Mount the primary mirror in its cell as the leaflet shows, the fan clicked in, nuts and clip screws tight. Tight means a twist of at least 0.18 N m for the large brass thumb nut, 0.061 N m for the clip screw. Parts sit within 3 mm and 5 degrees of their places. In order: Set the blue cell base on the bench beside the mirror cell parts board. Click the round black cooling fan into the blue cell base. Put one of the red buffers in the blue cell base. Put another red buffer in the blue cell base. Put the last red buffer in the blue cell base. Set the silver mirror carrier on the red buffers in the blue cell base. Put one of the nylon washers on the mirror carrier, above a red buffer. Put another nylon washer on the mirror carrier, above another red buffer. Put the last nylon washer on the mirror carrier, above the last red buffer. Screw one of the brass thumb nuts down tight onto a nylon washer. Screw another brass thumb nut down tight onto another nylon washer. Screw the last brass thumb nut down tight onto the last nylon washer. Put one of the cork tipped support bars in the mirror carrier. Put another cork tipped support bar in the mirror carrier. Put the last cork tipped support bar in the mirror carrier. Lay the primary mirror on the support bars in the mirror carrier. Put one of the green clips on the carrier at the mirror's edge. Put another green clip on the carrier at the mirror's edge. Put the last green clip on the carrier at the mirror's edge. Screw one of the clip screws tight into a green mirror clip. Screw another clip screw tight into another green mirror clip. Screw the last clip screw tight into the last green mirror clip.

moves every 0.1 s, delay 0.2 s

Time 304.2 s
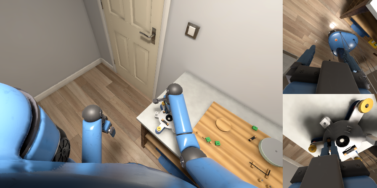C556 R540701347500600500528500404011e549647268 L448688309500600500595500469094e452653233

R500503500
R500502500
R500501500
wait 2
R500501500500500500514
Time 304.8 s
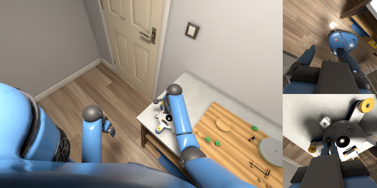C556 R540702347500600500528500404011e549647268 L448688309500600500595500469094e452653233

R500501500500500500512
hold
hold
hold
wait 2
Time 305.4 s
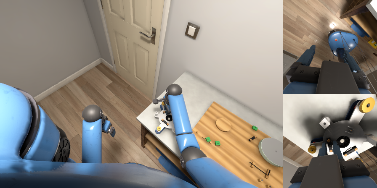C556 R540702347500600500528500404023e549647268 L448688309500600500595500469094e452653233

hold
R501490499
R505481498
R519478494
R534478489500500500495
R543481486500499500500
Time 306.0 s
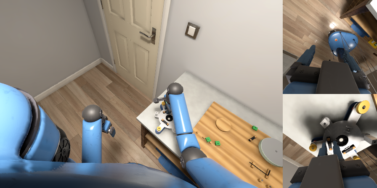C556 R542697347500600500528500404023e550648267 L448688309500600500595500469094e452653233

R548485484500498500500
R551488483499498500500
R551491483499498499500
R551493483500498499500
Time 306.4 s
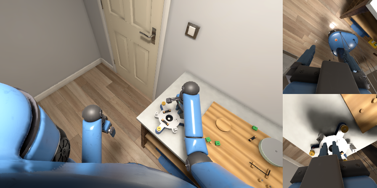C556 R561689340500600501529501404018e557650262 L448688309500600500595500469094e452653233

R551494483500498499500
R551496483499498500500
R552497483499497500500
R552498483500497499500
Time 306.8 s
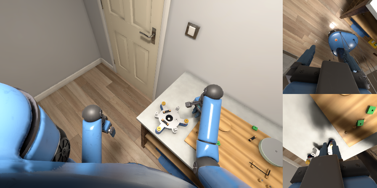C556 R581686334500600501532501405018e562651259 L448688309500600500595500469094e452653233

R551500483500498499500
R551501483500498499500
R552501484500498499500
R552502483500498500500
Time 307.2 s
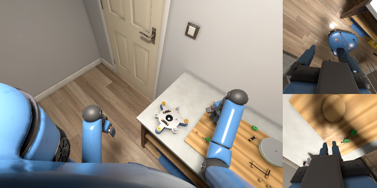C556 R604686326500600500536500407018e569650258 L448688309500600500595500469094e452653233

R551504483499498500500
R551506484499498499500
R551507484500497499500
R550509483
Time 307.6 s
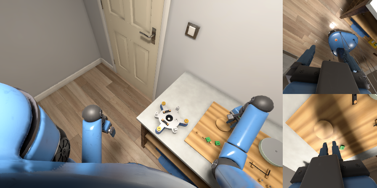C556 R627687319499600500539500408018e579648259 L448688309500600500595500469094e452653233

R550511484500498499500
R548515485500498499500
R544517486
R534517489500499499500
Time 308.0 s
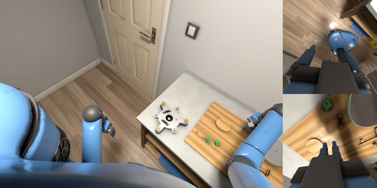C556 R650691311500600500542500409018e590643259 L448688309500600500595500469094e452653233

R522514493
R510508497
hold
hold
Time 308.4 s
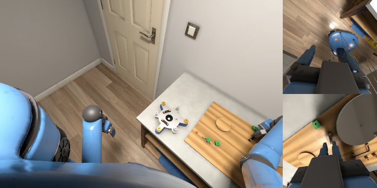C556 R665699306500600500544500410018e600637260 L448688309500600500595500469094e452653233

hold
R500500500
hold
hold
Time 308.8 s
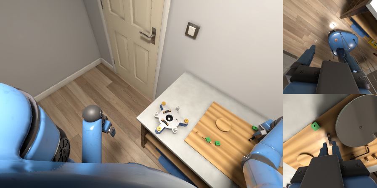C556 R665699306500600500544500410018e600637260 L448688309500600500595500469094e452653233

R500505500
R499511500500499500500
R499513500
R500513501
R500513500
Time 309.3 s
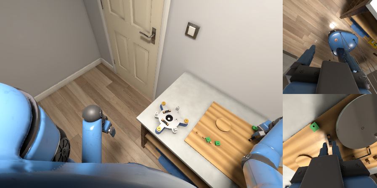C556 R665703306500600500544500410018e600637260 L448688309500600500595500469094e452653233

R500513500
R500510500
R500506500
hold
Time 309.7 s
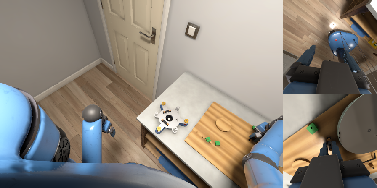C556 R665708306500600500544500410018e601636261 L448688309500600500595500469094e452653233

hold
R500500500500500500482
hold
hold
hold
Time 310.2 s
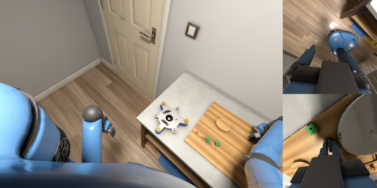C556 R665710306500600500544500410018e601636261 L448688309500600500595500469094e452653233

hold
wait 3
R500490500
R499481500
R498476500
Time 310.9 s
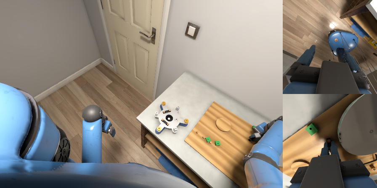C556 R665709306500600500544500410011e601636261 L448688309500600500595500469094e452653233

R495474501
R481476505500498501500
R465481508500496501500
R456486511500494500500
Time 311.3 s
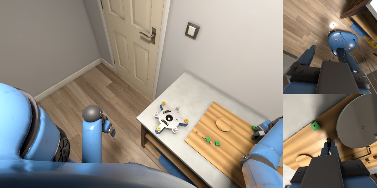C556 R663698307501600500545500410011e597639260 L448688309500600500595500469094e452653233

R452489512500492500500
R450492512499490501500
R450494512499488501500
R451496513500487501500
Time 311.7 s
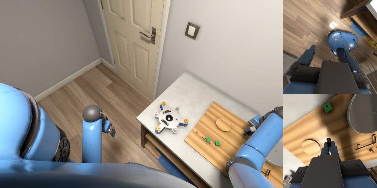C556 R647693311501600500552500415011e587645258 L448688309500600500595500469094e452653233

R451497513500487501500
R450497513500487500500
R450498512500488500500
R450498512500488501500
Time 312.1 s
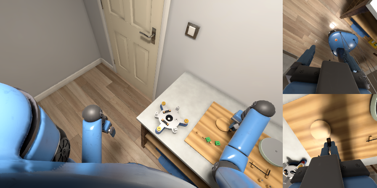C556 R625690316500600500567500426011e576650256 L448688309500600500595500469094e452653233

R450499512500487501500
R451500513500487501500
R451501513500487501500
R450501512500487500500
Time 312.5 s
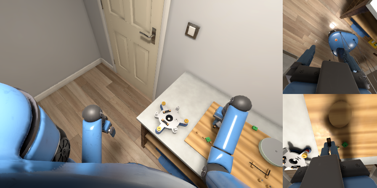C556 R603689322501600500580499440011e567652254 L448688309500600500595500469094e452653233

R450502512500488500500
R451502513501488501500
R452503512501488501500
R453505512500489501500
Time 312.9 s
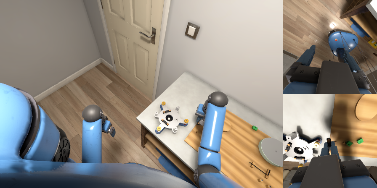C556 R581690327501600500590499457011e560653253 L448688309500600500595500469094e452653233

R456506512500491501500
R465506509500494500500
R476506506500497500500
R489503503
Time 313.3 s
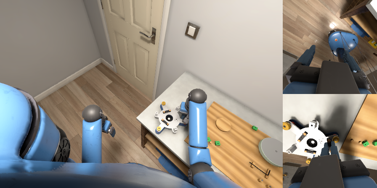C556 R558693333500600500597500474011e554653256 L448688309500600500595500469094e452653233

R497501500
hold
hold
hold
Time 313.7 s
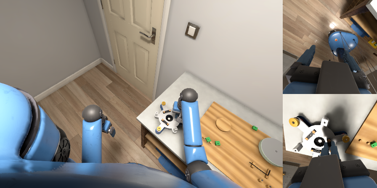C556 R553694334500600500597500475011e553652256 L448688309500600500595500469094e452653233

R500499500500499500500
hold
hold
hold
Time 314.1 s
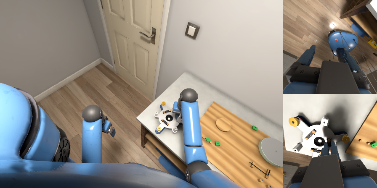C556 R554694334500600500597500476011e553652256 L448688309500600500595500469094e452653233

R500504500
R500507501
R499509501
R499509500
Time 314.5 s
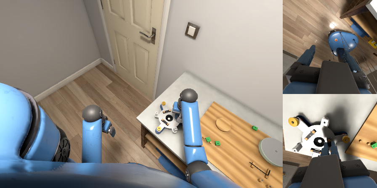C556 R554695334500600500597500476011e553652256 L448688309500600500595500469094e452653233

R500510499
R500510500
R500508500
R500505500
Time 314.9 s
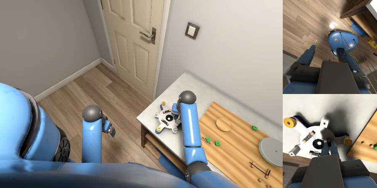C556 R553699334500600500597500476011e553653256 L448688309500600500595500469094e452653233

R500504500
hold
hold
hold
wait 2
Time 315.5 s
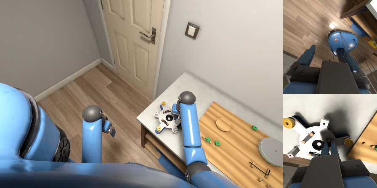C556 R553700335500600500597500476011e553653256 L448688310500600500595500469094e453653234

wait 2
R500501500
R500499500
R501498499
hold
R500500499
R500502500
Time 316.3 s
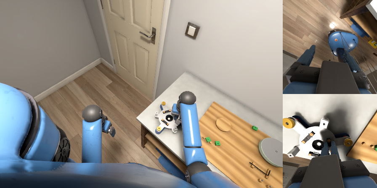C556 R554700334500600500597500476011e553653255 L448688309500600500595500469094e452653233

R500504500
R500504500
hold
hold
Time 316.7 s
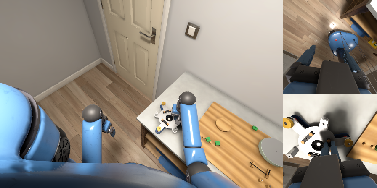C556 R554701334500600500597500476011e553653255 L448688309500600500595500469094e452653233

hold
R500501500
R500503500
R500503500
hold
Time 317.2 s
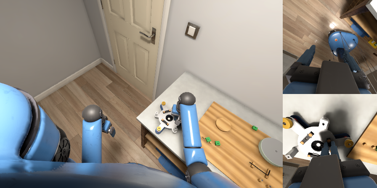C556 R554702334500600500597500476011e553653255 L448688309500600500595500469094e452653233

hold
R500501500500500500514
R500501500500500500512
hold
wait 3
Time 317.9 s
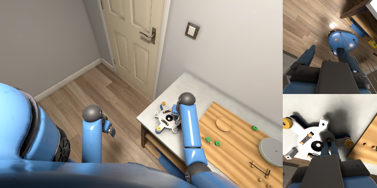C556 R554702334500600500597500476017e553653255 L448688309500600500595500469094e452653233

hold
hold
R500491500
R501481501
R503471505502496500500
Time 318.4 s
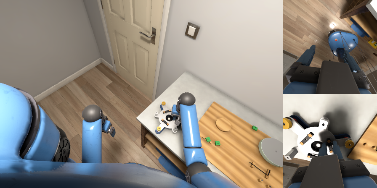C556 R554702334500600500597500476023e553653255 L448688309500600500595500469094e452653233

R506464510504491500500
R510459515505482499500
R513457520506475498500
R516460525506471497500
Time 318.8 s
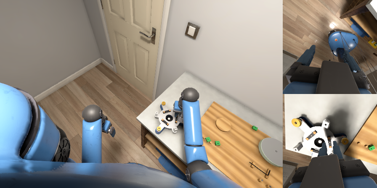C556 R555691337500600503598501483023e554652257 L448688309500600500595500469094e452653233

R519463529506469496500
R521465531505468494500
R522468533504468494500
R524472534502468494500
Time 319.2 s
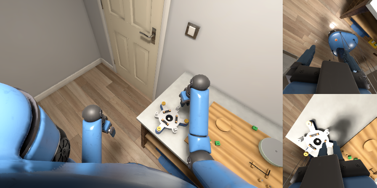C556 R563671349501599514595495531023e557646271 L448688309500600500595500469094e452653233

R525474535500468494500
R525477536496468494500
R526480536494469495500
R526483535494470497500
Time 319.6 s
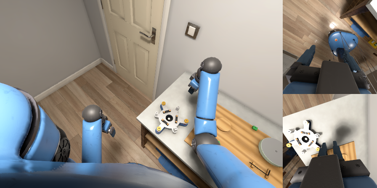C556 R574659365502599516568487572023e563634287 L448688309500600500595500469094e452653233

R524487533494472498500
R518492525493479499500
R512495517493487500500
R506497508496494501500
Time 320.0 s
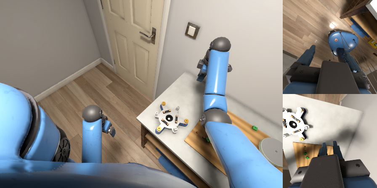C556 R584653378501600507534493594023e568619299 L448688309500600500595500469094e452653233

hold
hold
R500500500
hold
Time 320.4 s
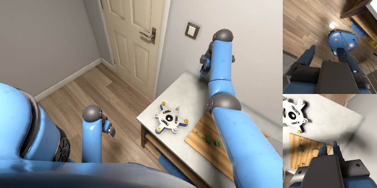C556 R587651382499600500522500598023e571609306 L448688309500600500595500469094e452653233

R500500500 B499498497
B496490487
B491480473
R504499497500500500500 B486470461
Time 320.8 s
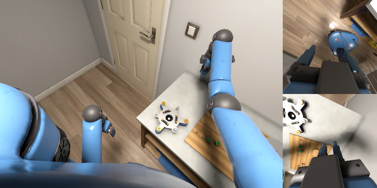C556 R587651382500600500522500597023e571609305 L448688309500600500595500469094e453653233

R507499495 B483464452
B482461448
B482462449
B484466454
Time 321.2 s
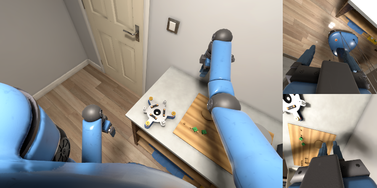C556 R587651382500600500522500597023e574608302 L448688309500600500595500469094e454653232

B487474463
B492484476
B497492489
B501491488
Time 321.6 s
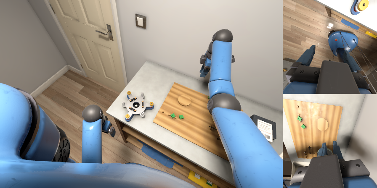C556 R586651383499600500522500597023e569609307 L447688310499600500595501469094e450653234

B502480474
B502466458
B502456447
B501451442
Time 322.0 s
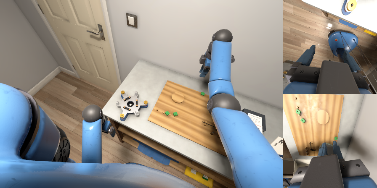C556 R588651382501600500522500598023e578608302 L450689309501600500595499469094e459653232

B501453443
B501461452
B501474466
B500489484
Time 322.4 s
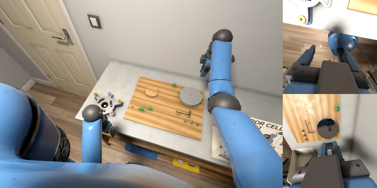C556 R586652383499600500522500597023e570608305 L446688310499600500595501469094e450653234

hold
hold
hold
hold
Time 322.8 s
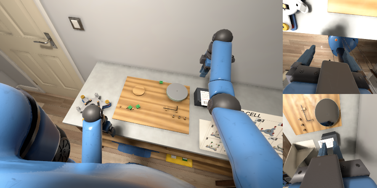C556 R587651383500600500522500598023e571608306 L448688309500600500595500469094e453653233

hold
hold
hold
hold
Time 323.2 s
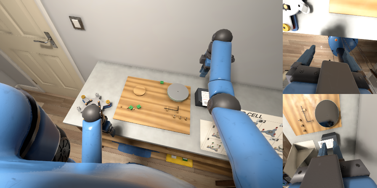C556 R587651383500600500522500597023e570608306 L448688309500600500595500469094e452653233

hold
R499493500 L505493506504502500500
R501486500 L514486513509503500500
R500479501 L524482522509506500500
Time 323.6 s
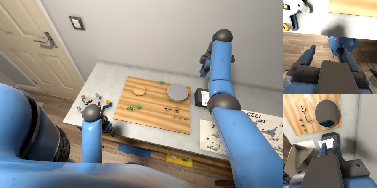C556 R587651383500600500522500597023e571608306 L448688309500600500595500469094e453653233

R497475501500499500500 L530481529507510499500
R495478502 L534482534506513499500
R495485503 L536485536506516499500
R497493502 L537487536506518499500
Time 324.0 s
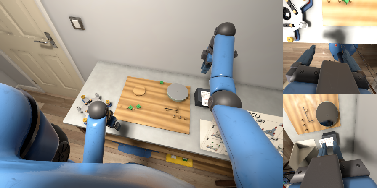C556 R586642383500600501521499598023e570604308 L459680321501599513591505458094e447656244

R499498501 L538489536506518499500
L539489535505518500500
L539489535504518501500
L538489535503518501500
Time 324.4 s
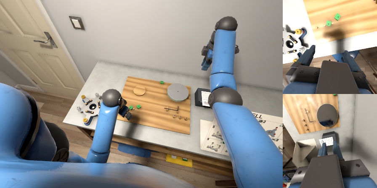C556 R585639384500600500521500598023e570603308 L474675334506598520579508439094e450657256

L537489535502518501500
L537489535502518502500
L537489534502518503500
L537488533501518503500
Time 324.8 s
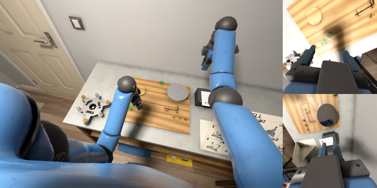C556 R585639384500600500521500598023e570603309 L493670352510597522556513418094e460655280

L537487533500518503500
L536485533498518504500
L536484533497518505500
L535482532497518505500
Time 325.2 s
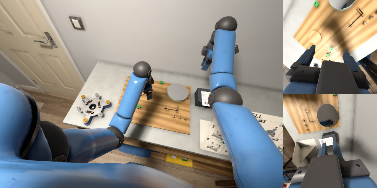C556 R585639384500600500521500598023e570603309 L509665367510598519530516406094e472647298

L534480531497518505500
R500499499 L532476530496517504500
L530473528496516504500
L528469525496514504500
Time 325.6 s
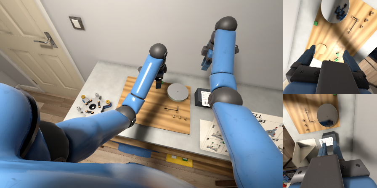C556 R585639384500600500521500598023e570603308 L525657381506599511501511401094e485630315

L524466521495511504500
L516470515496508503500
L509477509497505502500
L504487504498502501500
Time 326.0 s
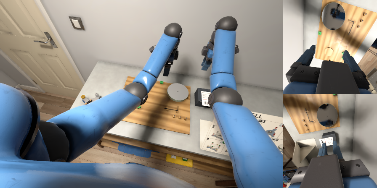C556 R585639384500600500521500598023e570603308 L537643392501600502481503402094e495609328

hold
hold
hold
hold
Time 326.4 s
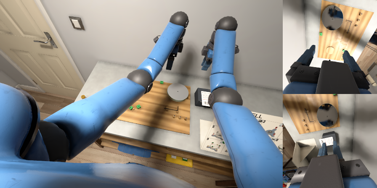C556 R585639384500600500521500598023e570603309 L538639393500600500478500402094e496604330

hold
hold
R501499499 L500499499
hold
hold
